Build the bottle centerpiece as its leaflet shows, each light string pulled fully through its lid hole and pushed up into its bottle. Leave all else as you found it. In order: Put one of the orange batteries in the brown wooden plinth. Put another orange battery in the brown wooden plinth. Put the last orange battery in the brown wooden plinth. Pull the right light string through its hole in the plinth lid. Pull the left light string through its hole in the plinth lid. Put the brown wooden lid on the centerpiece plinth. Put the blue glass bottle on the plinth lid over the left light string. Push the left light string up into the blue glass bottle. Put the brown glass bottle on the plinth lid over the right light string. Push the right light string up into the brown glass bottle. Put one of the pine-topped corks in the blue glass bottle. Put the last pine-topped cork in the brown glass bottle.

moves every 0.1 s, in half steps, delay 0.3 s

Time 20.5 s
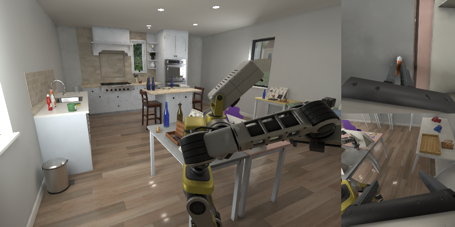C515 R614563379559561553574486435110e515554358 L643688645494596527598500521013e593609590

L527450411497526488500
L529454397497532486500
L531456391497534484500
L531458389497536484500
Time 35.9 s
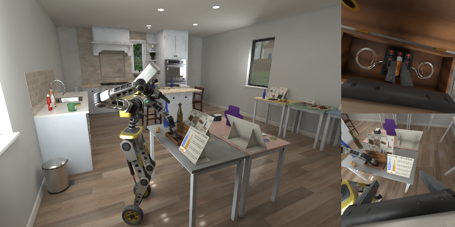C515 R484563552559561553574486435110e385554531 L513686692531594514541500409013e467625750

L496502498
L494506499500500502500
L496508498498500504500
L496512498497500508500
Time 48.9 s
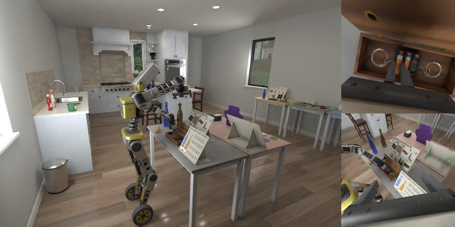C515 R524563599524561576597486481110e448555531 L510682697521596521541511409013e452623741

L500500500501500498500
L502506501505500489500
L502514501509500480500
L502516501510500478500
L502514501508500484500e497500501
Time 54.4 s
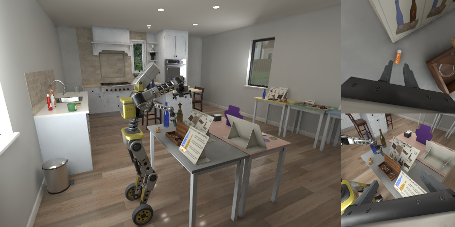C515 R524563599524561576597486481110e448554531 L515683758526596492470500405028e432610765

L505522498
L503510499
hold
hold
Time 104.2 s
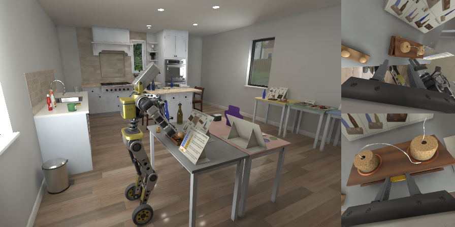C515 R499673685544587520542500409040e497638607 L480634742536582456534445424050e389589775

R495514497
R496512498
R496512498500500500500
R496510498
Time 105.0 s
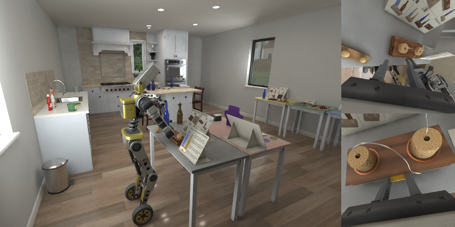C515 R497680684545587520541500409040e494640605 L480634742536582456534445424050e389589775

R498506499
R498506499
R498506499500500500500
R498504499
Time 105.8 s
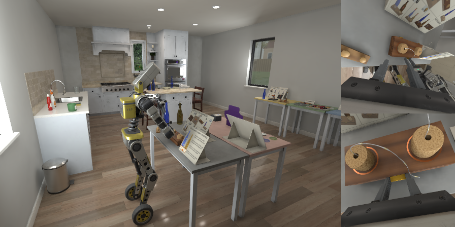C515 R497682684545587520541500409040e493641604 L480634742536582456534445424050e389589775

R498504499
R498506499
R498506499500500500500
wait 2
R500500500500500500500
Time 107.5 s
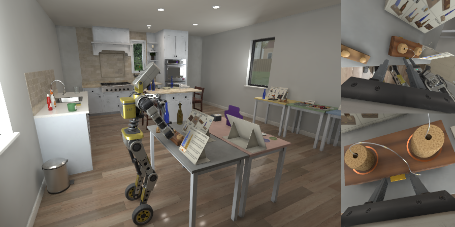C515 R497683684546586521541500409060e493641604 L480634742536582456534445424050e389589775

R493424497
R498418499500498500500
R509422495504494502503
R533438482511486505500
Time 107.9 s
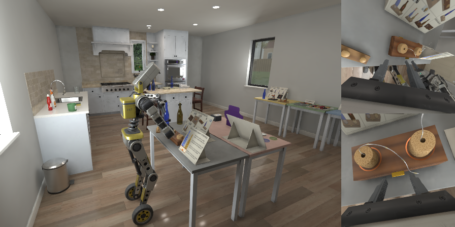C515 R493672683545587521541500409060e495639606 L480634742536582456534445424050e389589775

R557456465517476510493
R571468449522472515500
R573474435521474517497e515446343
R568474426517480519500e500434352
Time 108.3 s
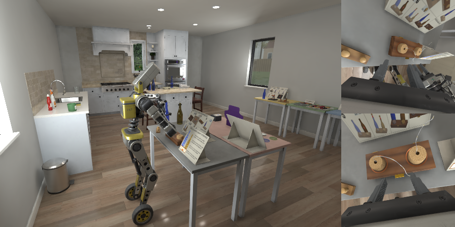C515 R498657680541586529549506413063e502634598 L480634742536582456534444424050e389589775

R564468422515488525500e492422368
R557462417511496528500
R550456413509502528496
R545450411505510531500
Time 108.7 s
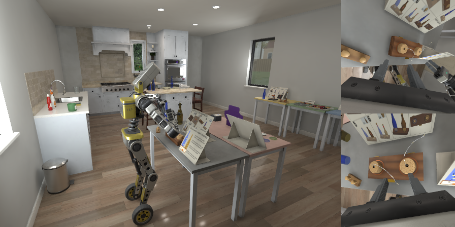C515 R513650665522585548560526425055e502619565 L480634742536582456534444424050e389589775

R540452411503514535500
R540460417505512540500
R535472435508510539500
R520486467
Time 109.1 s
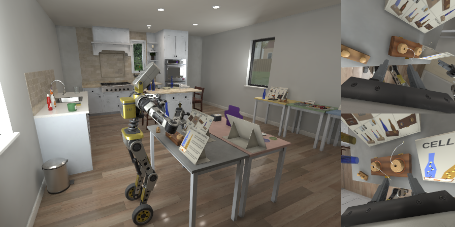C515 R523641648507585552552542425051e499605550 L480634742536582456534445424050e389589775

hold
R497500501499500502500
hold
hold
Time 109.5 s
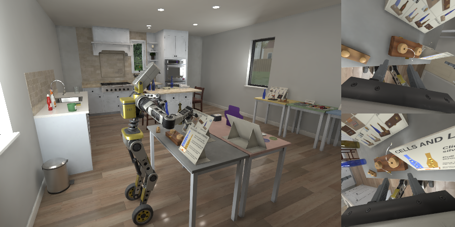C515 R530635634491582557535556425051e494596543 L480634742536582456534445424050e389589775

hold
hold
hold
L500498504503498499507
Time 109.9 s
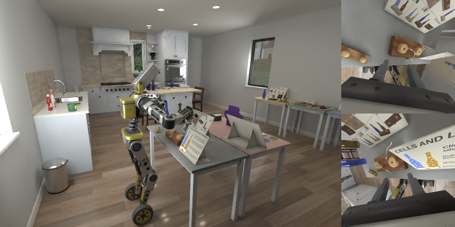C515 R530634634490582556534556424051e494596543 L480634742536582456534445424050e389589775

L498490532513490495500
L496480564528482491505
R500500500 L495466589541474488500
L496456602548470483505
L492446605551468482500
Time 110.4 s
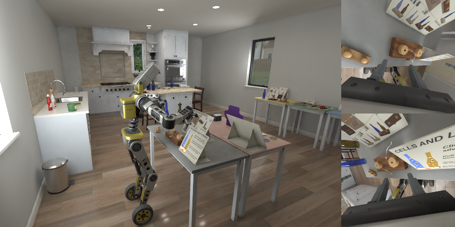C515 R530635634490582556534556424051e494596543 L480634745539583461536447423057e387588775

L489440603552468485503
L487436598553468486500
L487438591551468486500
L493454585545472488500
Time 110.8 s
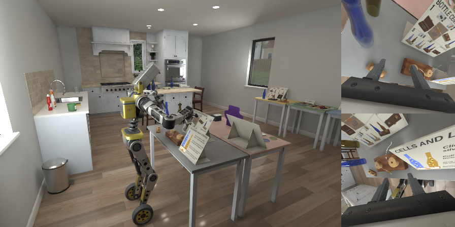C515 R530635634490582556534556424051e495596543 L479622769555584506550473418070e376577772

L500474575537476491500
L503490546521486497500
L501498516507494499500
hold
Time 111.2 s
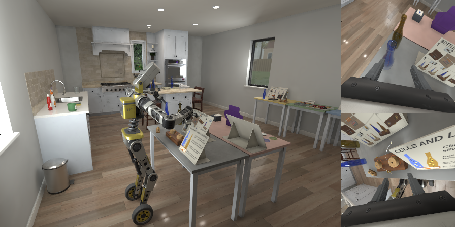C515 R530635634491582556534556424051e495596543 L477611789556568547567496426070e375576771

hold
L516520517502500501503
L533538533502500501490
L536542535
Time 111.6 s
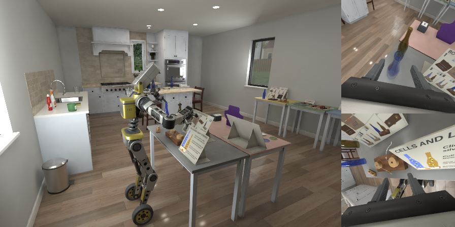C515 R530635634491582556534556424051e495596543 L478610793555564553570500429070e376576771

L530536530500500500490
L527532526
L524528525
L514518513
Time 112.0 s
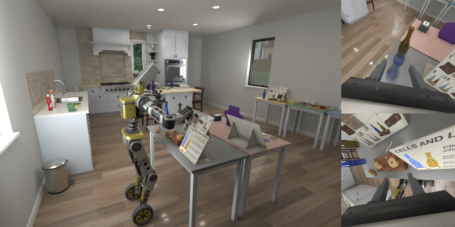C515 R530635634490582556534556424051e494596543 L483617798554564554570501429060e381582773

L505506504
hold
L500500500500500500460
L500500500500500500460
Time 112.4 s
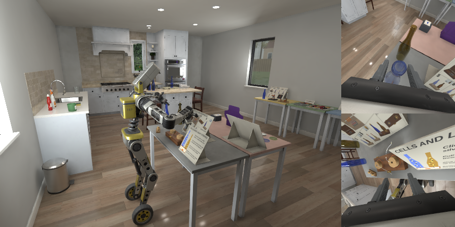C515 R530635634491582556534556424051e495596543 L488623803554564554570500429050e386587775

L500498500500500500460
hold
hold
hold
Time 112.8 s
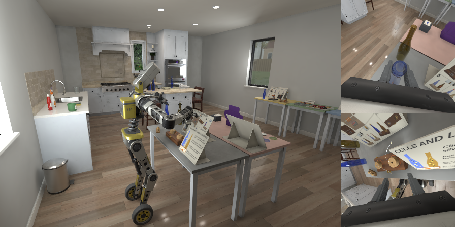C515 R530635634490582556534556424051e495596543 L488623803554564554570500429029e386587775

hold
hold
hold
L498496499
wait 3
R490512515496520518503 L500476500
R480522533492540536497 L501452498500502500500
R476526542490546544500 L503438493501504498500
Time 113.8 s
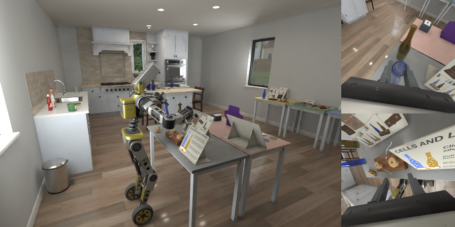C515 R530635634490582556534556424051e495596543 L488623803554565554570500429029e386587774

R476526542492546545500 L508430484501510498500
R477524540492546545500 L515422459501522498500
R477524540490546544500 L526418432501536498500
R478524541490544544500 L530424414501544498500
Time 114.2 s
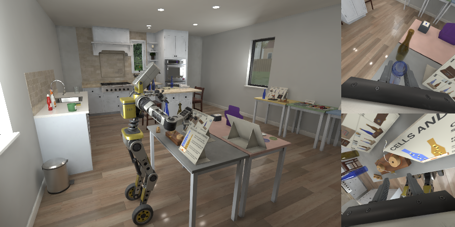C515 R526639641484582555497556417048e499603549 L488613802555565552568500427029e387585775

R478522541491544542503 L530432404502546496500
R478522541491546542500 L528438398500546496500
R478522542490546544500 L525440397499544497500e534500507
R479522543490546544496 L524440398501540498500e549500508
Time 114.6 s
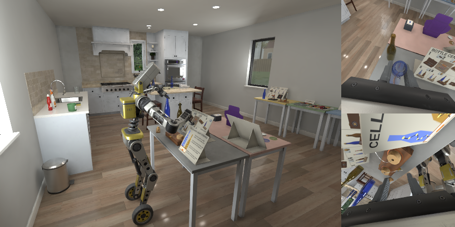C515 R521644649477579556457544421048e501609555 L493598789565566538550501413029e389585775

R480522542490546544495 L522438398501538498500e558500508
R482522542490546544500 L520438397499536497500
R484522543490546544500 L519436400499532497500
R486524544490546544500 L520434403501528498500
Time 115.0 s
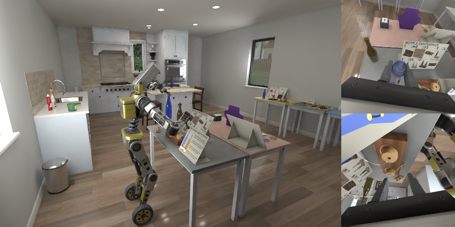C515 R516649660471574561418514444046e502616562 L498583764575565512515500401029e401585777

R485526546490546544500 L519432405501526498500
R486526549491546542500 L519430405499522497500
R488526549492546540500 L517430408499520497500
R488530549493538534500 L518428411499516497500
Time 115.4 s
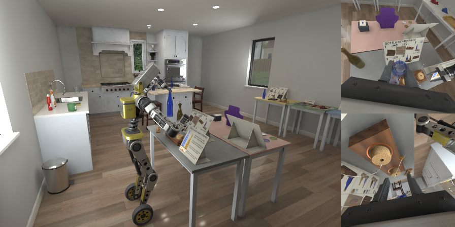C515 R513655670469568566405480476046e502623568 L502569742575565494491500400029e420581776

R490530544495526524500 L519430414499514497500
R494516526497514512500 L518440420499510497500
L517454433501506498500
R500500500 L510474460
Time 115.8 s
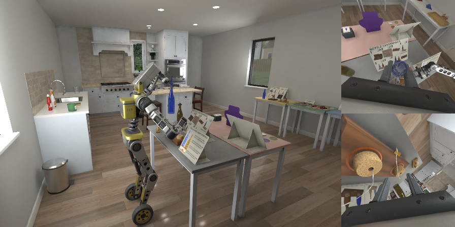C515 R510661681471564571412453507046e500629575 L506553722574565483477500403029e438570769

hold
R500500500 L499498502
hold
hold
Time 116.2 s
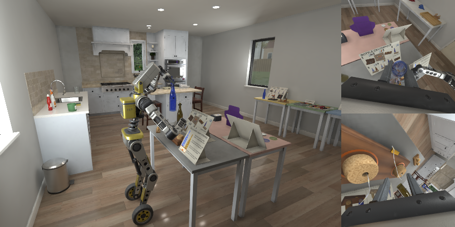C515 R510663683472564572414451511046e500630576 L509546709573565480473500404029e445564763

hold
hold
L500500500
hold
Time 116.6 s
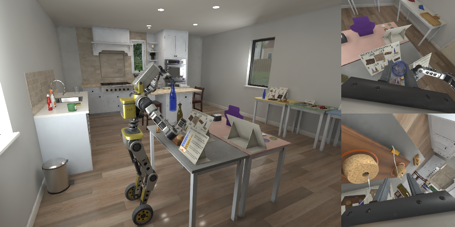C515 R510663683472564572414451511046e500630576 L508546710574565480473500404029e445564764

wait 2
R492520521502500501497
R484538539502500501472
R482538542
R487528532
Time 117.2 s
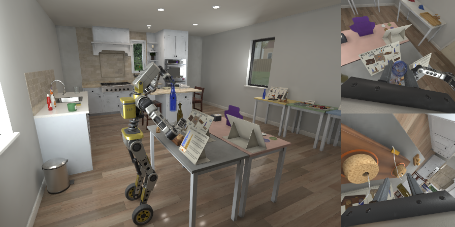C515 R510663683472564572414451511046e500631577 L509546710574565480473500404029e445564764

R494516517 L498498499
hold
hold
R498500499498500499482
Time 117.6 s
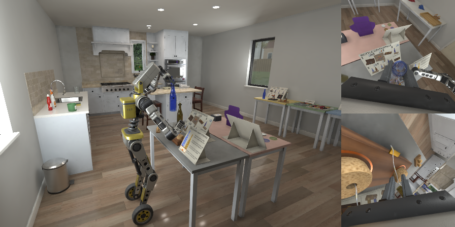C515 R507671692472563572414450510018e498634584 L509546710574565480473500404029e445564764

hold
R500498500500500500500
hold
hold
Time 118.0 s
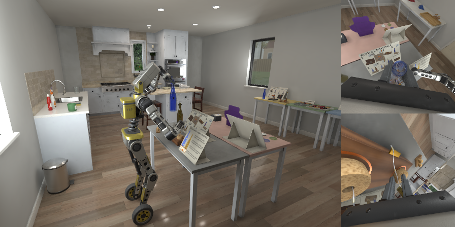C515 R507671692472564572414450510016e498634584 L509546710574565480473500404029e445564764

hold
R499496502498504508500
R497490505497508516500
R496482509497512525500
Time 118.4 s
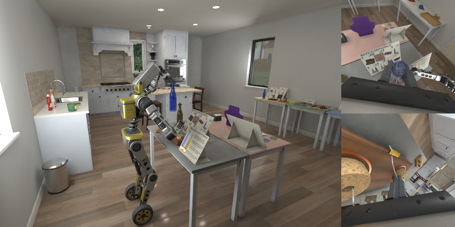C515 R507671692472564572414450510000e498634584 L509546710574565480473500404029e445564764

R495476511495516533500
R495472515493520543500
R494468517489524550500
R493468519489524555500
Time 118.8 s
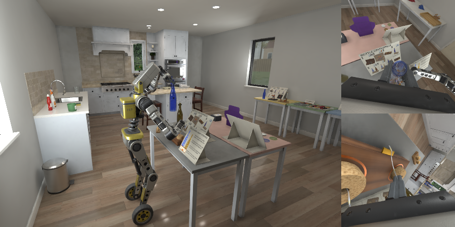C515 R506668693468561573423438518000e498635585 L509546710574565480473500404029e445564764

R493468519492524554500
R494470517490526553500e499502511
R494474517490526553500e500502509
R495476520490524553500
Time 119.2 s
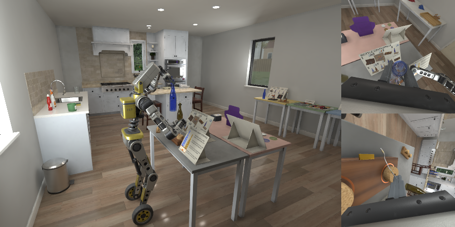C515 R505661697459551576457416533000e499635589 L509546710574565480473500404029e445564764

R497476521490524553500
R498478519490526553500
R496480518492526554500
R496482518492526554500
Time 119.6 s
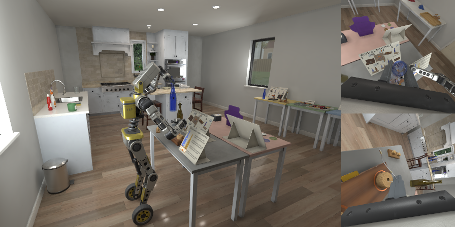C515 R504655702456538581506411545000e498637592 L509546710574565480473500404029e445564764

R498484519490524553500
R499486520490524553500
R499488520490526553500
R499490520490526553500
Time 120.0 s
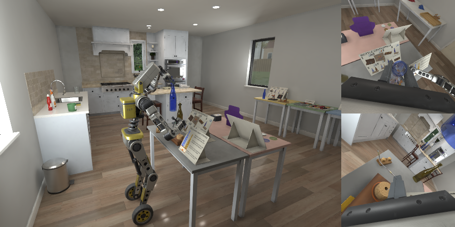C515 R503651706459526588550426545000e494639593 L509546710574565480473500404029e445564764

R498494519490526553500
R499494517489526555500
R500496518490524553500
R501498516494520546500
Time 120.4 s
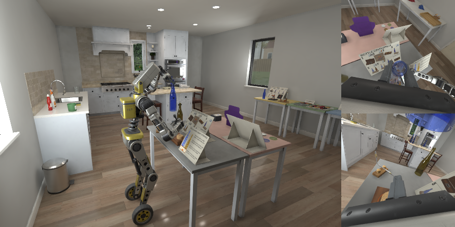C515 R503649710467518593579452537000e492641593 L509546710574565480473500404029e445564764

R500500513495518538500e498500499
R500502509495514529500e504496497
R500502504495510520500e501498498
hold
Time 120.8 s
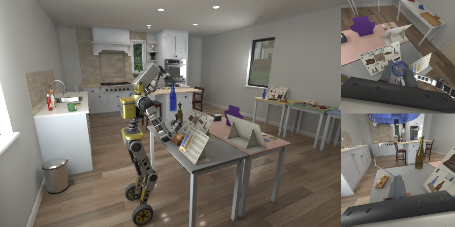C515 R503648714478513597596487524000e489643594 L509546710574565480473500404029e445564764

R500500500499502502500
hold
hold
R506494507 L498502499
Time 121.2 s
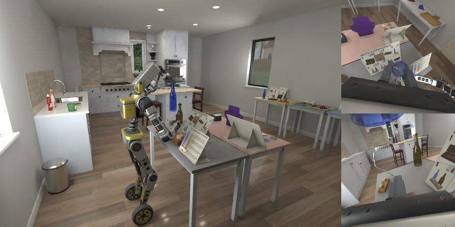C515 R503648715482513598598500518000e489643593 L509546710574565480473500404029e445564764

R511488514 L498510499
R511478514 L499520502
R508470511 L499530502
R500464500 L498536499
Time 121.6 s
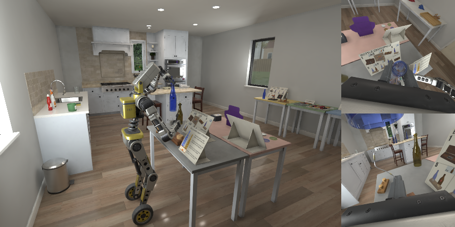C515 R505647716482513598598500518000e490642595 L508547710574565480473500404029e445565764

R490462489 L496536498
R487468485 L496528498
R490478489500500500540 L497520501
R494490493500498500540 L499510502498500499500
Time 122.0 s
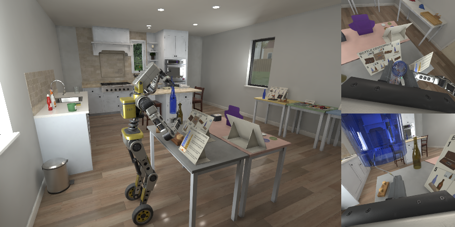C515 R505640717482513598598500518000e494639594 L508555710574564480473500404029e443570766

R499496497500498500540
R500500500500500500536
hold
hold
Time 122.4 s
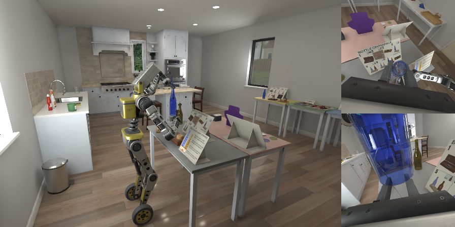C515 R503637715482513597598500518044e495638592 L508558710574564479473499404029e442573767

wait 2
R500504500
R498526504498500499500
R499550506496500500500
R498560508494500499500
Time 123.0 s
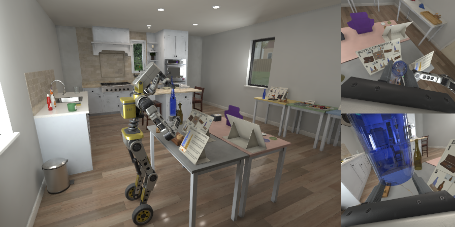C515 R503637715482513598598500518071e495638592 L508558710574564479473500404029e442572767

R498560510495500497500
R497562507494500499500
R498556508494500499500
R500534504
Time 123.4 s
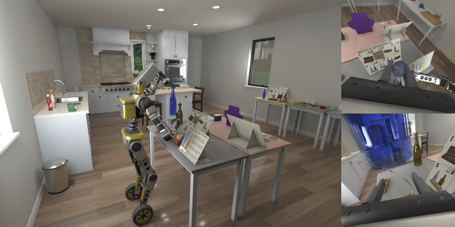C515 R503650717482517597598500518071e491641595 L508558710574564479473500404029e442572767

hold
hold
hold
R508500502
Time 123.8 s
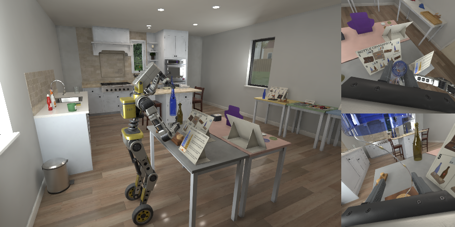C515 R503657718482519596598500518071e489643597 L508558710574564479473500404029e442572767

R518500504500500500478
R522500504
R522498504500500500460
R524498505
R522500504
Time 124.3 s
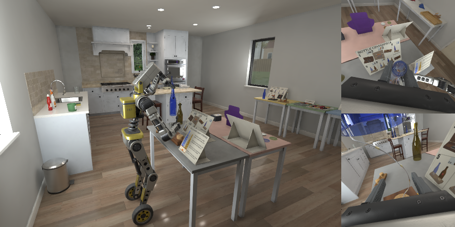C515 R505657718482519596598500518049e490643598 L508558710574564479473500404029e442572767

R514500502
hold
hold
R498500499500500500478
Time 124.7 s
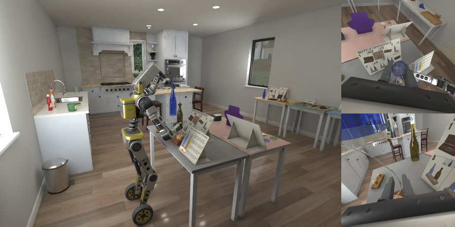C515 R510657719482519596598500519022e491642600 L508558710574564479473500404029e442572767

hold
hold
R500500500
hold
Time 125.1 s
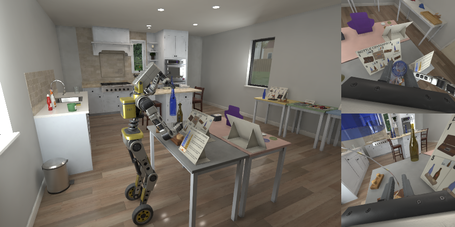C515 R510657719482519596598500519000e491642600 L508558710574564479473500404029e442572767

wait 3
R500488500
R498476499
R498464499 L498496499
R498454499
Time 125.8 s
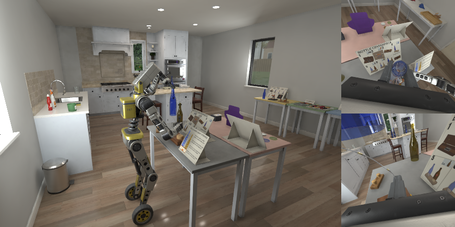C515 R510657719482519596598500519000e491642600 L508558710574564479473500404029e442572767

R496450500e528480487 L500494500
R491452496 L500494500
R480458491 L498488499
R470466484 L498480499
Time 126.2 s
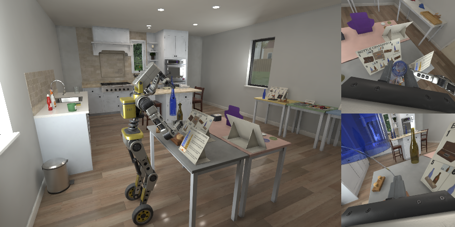C515 R510648719482520596598500519000e496639598 L508558710574564479473500404029e442572767

R470476484 L500482500
R479482488 L500486500
R489492495
hold
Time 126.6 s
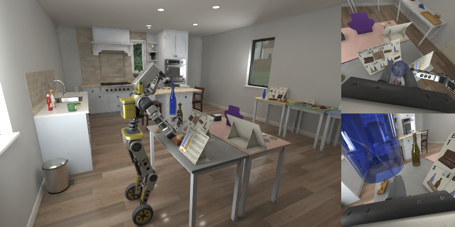C515 R506641717482520596598500518000e499636594 L508555710574564479473499404029e443571766

R498498499
hold
hold
R500496500
